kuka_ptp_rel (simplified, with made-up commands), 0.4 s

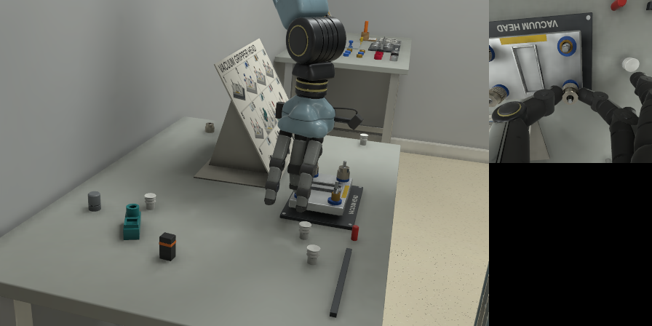R joints 2 86 23 127 38 -40 -122, 347 157 69, 0 0 -100, -1 100 0, 19, tips 0 -23 175, 30 95 176, 0 20 177, -30 98 176. Torso joints 911. Base. Camera 49 1141 488, 37 -86 -35, -91 -41 5

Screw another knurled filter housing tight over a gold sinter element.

PTP_REL {A1 12.84, A2 6.56, A3 8.39, A4 -0.01, A5 4.96, A6 -9.83, A7 23.11}
GRIP(4.7)
